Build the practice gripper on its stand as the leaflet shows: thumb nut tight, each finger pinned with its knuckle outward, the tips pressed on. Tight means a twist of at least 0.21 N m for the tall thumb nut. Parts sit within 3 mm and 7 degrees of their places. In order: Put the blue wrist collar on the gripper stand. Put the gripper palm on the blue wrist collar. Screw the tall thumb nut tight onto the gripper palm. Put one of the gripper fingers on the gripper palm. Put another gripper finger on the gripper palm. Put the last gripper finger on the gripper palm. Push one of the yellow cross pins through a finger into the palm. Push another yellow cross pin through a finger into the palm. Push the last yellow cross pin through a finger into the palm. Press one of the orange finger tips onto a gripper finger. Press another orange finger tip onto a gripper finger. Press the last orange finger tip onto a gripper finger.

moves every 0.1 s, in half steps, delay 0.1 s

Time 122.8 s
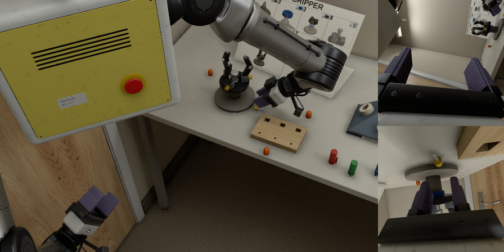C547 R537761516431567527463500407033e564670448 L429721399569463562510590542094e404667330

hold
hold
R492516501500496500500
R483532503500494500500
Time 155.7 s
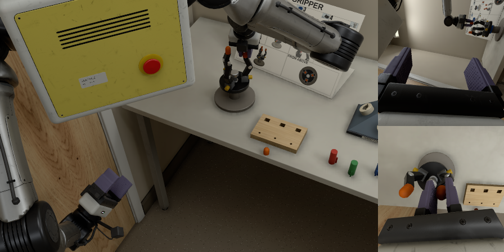C547 R528724534508596526595501469018e575665460 L436721412569463562510590542094e411667343

hold
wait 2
R501502498
R501496498
R501494498
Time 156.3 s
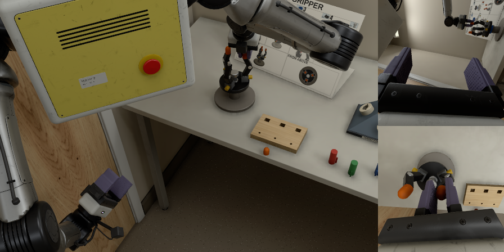C547 R528725534509596526595500469018e575665460 L436721411569463562510590542094e411667343

hold
hold
R500502500500516500500
R503506500500530500510
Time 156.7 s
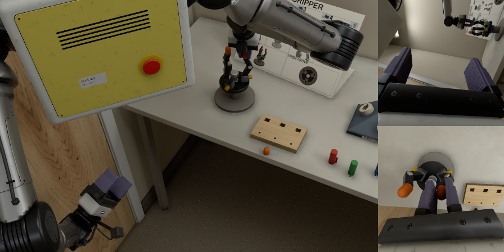C547 R528724534509596526595500468018e575666460 L436721411569463562510590542094e411667342

R501506498500522500507
R501504498498508499500
hold
hold
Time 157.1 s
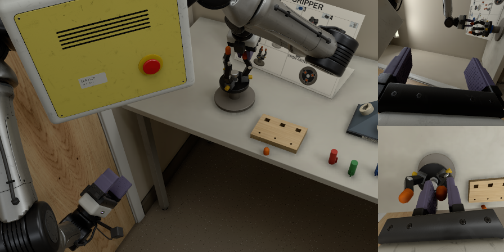C547 R528725534513596524590500455025e573669459 L436721411569463562510590542094e411667342

hold
hold
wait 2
R498484496
R495466489500500500513
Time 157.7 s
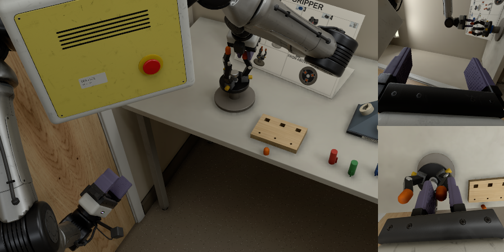C547 R528725534513596524590500456025e573669459 L436721411569463562510590542094e411667342

R496456478500498500500
R499458463497492498500
R509476435492480494500
R516498408487470494500
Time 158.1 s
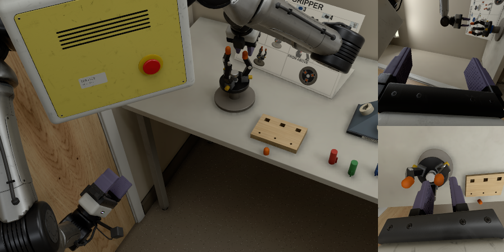C547 R528716527513596524592498460038e579661456 L436721411569463562510590542094e411667342

R521512395484462491500
R519518396481456489500
R518524402478450489500e535430493
R516530404477448491500e529434504
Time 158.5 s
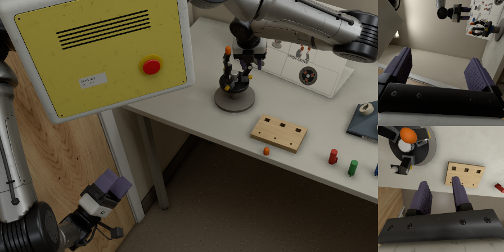C547 R532719505514598515599488490038e587647450 L436721411569463562510590542094e411667342

R517538407476446493500
R516544411475444494500
R514554417476446495500
R515564423478446497500
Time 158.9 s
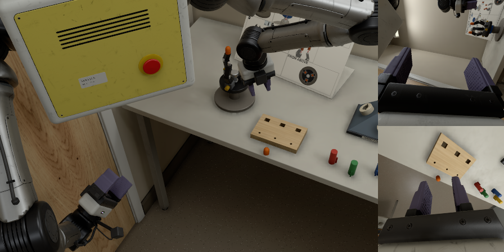C547 R535728486515599504593485533038e590639452 L436721411569463562510590542094e411667343

R512574430477448498500
R510580441477450501500
R506586453480456501500
R507588463482462502500
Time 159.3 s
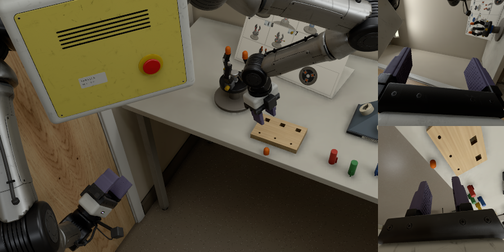C547 R538742473516599495576491564038e588644451 L436721411569463562510590542094e411667343

R504578473486470502500
R503562485492480501500
R500536493494490501500
hold
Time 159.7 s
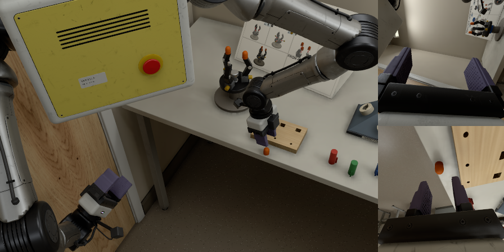C547 R539760466517598488559500581038e582656448 L436721411569463563510590542094e411667343

R500500500500500500500
hold
R500502500
R503520500
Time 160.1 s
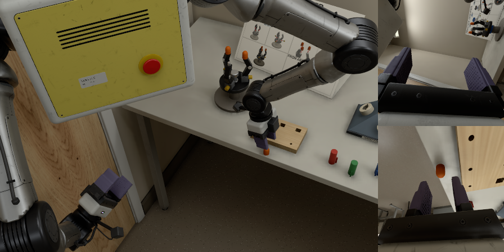C547 R539760466517598487559500581038e582656448 L436721411569463562510590542094e411667343

R507538497
R506540495
R506532495500500500489
R508528496
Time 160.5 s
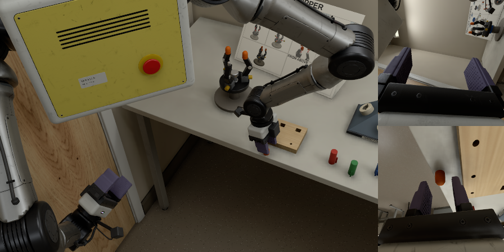C547 R540767466517598487559500581038e580660446 L436721411569463562510590542094e411667343

R504528498
R501518498
hold
hold
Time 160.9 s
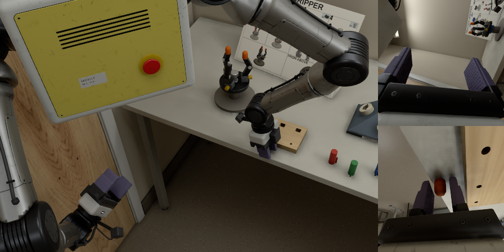C547 R541772465517598487559500581027e577663445 L436721411569463562510590542094e411667343

R500500500500500500481
R500500500
hold
hold
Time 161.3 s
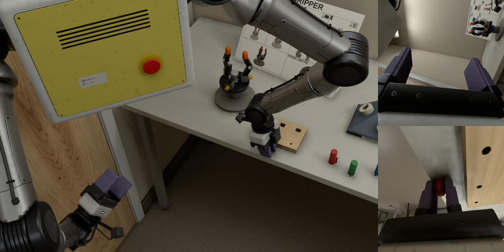C547 R541772465517598487559500581015e577663445 L436721411569463562510590542094e411667343

hold
hold
R500476500500500500493
R499448502500496500500
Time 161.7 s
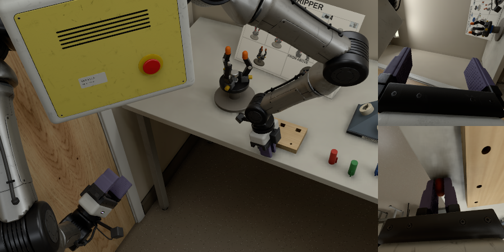C547 R541770465517598487559500581014e578662446 L436721411569463562510590542094e411667343

R499422509500480503500
R496408517501464506500
R490402525501450508500
R485406531501442508500
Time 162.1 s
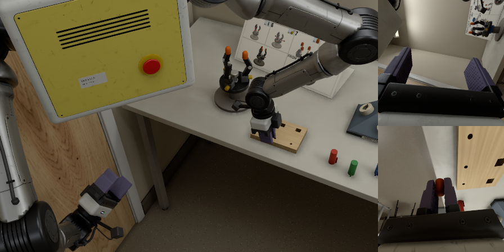C547 R539751468516598492538501593014e587648454 L436721411569463562510590542094e411667343

R481414541503436507500
R479420547501432506500
R476426554502430504500
R473434559503430502500
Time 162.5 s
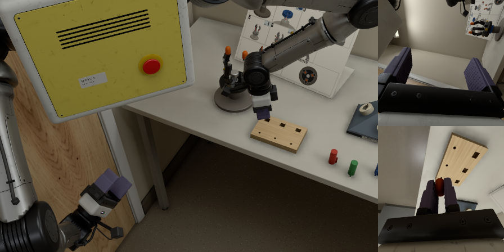C547 R535734478513599501489500599014e590634468 L436721411569463562510590542094e411667343

R469444564504428501500
R469450569504428501500
R467456575506430499500
R466462579505430496500
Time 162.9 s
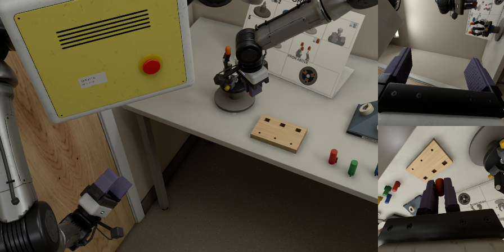C547 R528722493510599511440498580014e589630475 L436721411569463562510590542094e411667343

R462470581506430495500
R460476584507434493500
R459482586507440493500
R461488587507444493500
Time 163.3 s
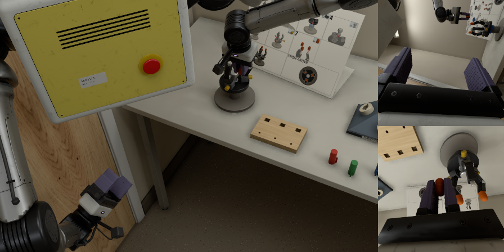C547 R520717511508598519409499542014e586636478 L436721411569463563510590542094e411667343

R463492579505456493500
R471498565503468495500
R481512541502482497500
R493524517501492498500
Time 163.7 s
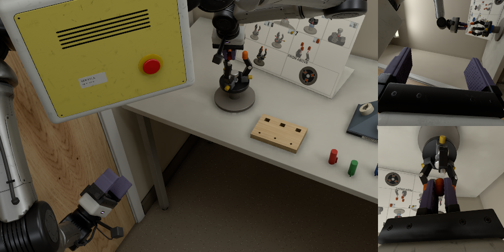C547 R514716524506597523402501519014e582644481 L436721411569463563510590542094e411667343

R498518503
hold
R500500500
hold
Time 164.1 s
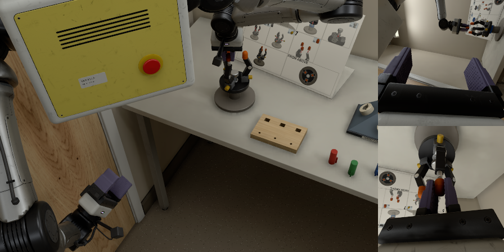C547 R513719525506597524401502517016e581647481 L436721411569463562510590542094e411667343

hold
hold
R502508501
R502514501503500500500e496514492
R500514500
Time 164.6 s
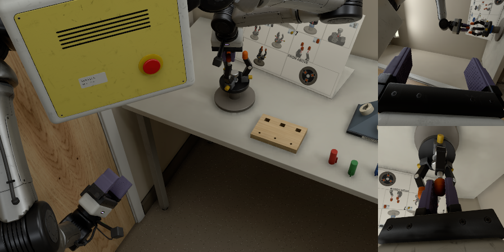C547 R514721526506597524401502517017e580648481 L436721411569463562510590542094e411667343

R498512499
R500510503
R500510503
R500508500
